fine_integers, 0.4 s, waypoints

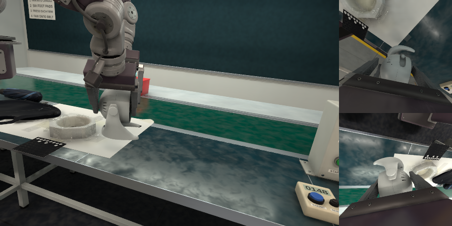R 344 315 157, -22 48 -85, -92 -40 1, 91. L 324 357 176, 17 -37 -91, 89 45 -2, 110. Camera 655 -165 335, -29 91 -30, 94 33 9
34405,31484,15718,-23173,15202,6731,9140,32403,35732,17593,14486,23659,-3370,11000

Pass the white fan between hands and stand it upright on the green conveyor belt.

34457,31534,15832,-23166,15238,6792,8135,32667,34976,15993,14613,23588,-3173,11000
